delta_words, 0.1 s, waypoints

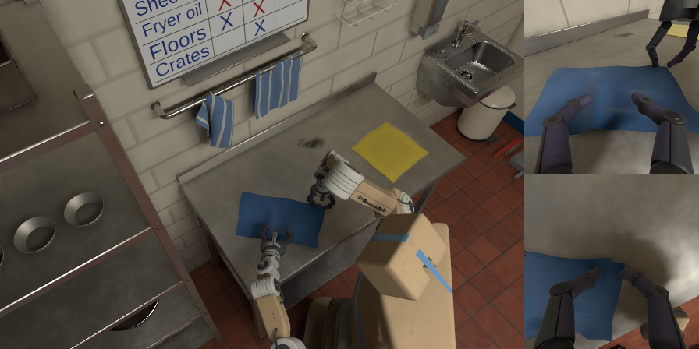R 187 1396 795, 0 100 -1, 98 0 -19, 25, tips 0 -21 146, 0 20 147. L 15 1365 681, 17 42 89, 98 0 -19, 58, tips 0 38 146, 0 -37 147. Camera 2299, -3 83 56, 100 3 0

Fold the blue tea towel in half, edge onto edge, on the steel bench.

R right 1 down 8 ccw 1 open 1t500500500i500501500 L near 1 tipaway 0 open 1t500500500i500500500
